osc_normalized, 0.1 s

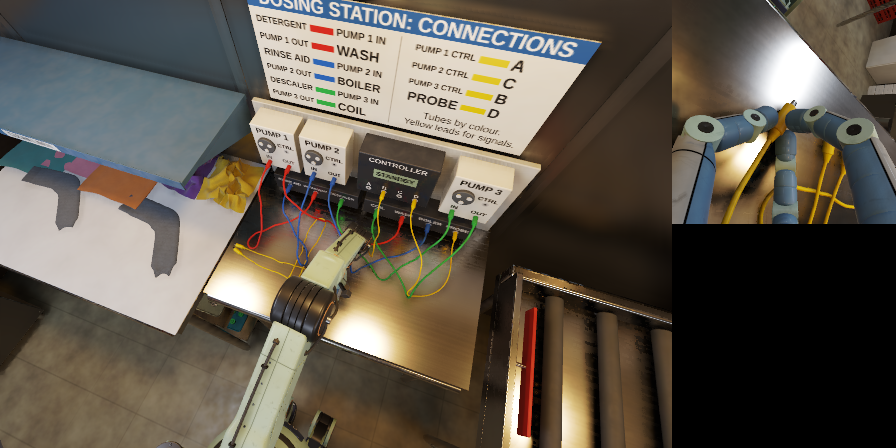R 416 37 918, -69 25 -68, -3 93 37, 9, tips 0 -14 146, 8 5 145, -11 8 146. Base. Camera 199 -141 1909, 44 20 -88, 38 -93 -2

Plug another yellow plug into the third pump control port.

[0.000, 0.000, 0.000, 0.000, 0.000, 0.000, 1.00, 0.000, 0.000, 0.000, 0.009, -0.003, 0.003, 0.000, 0.000, 0.000, 0.000, 0.000, 0.000]
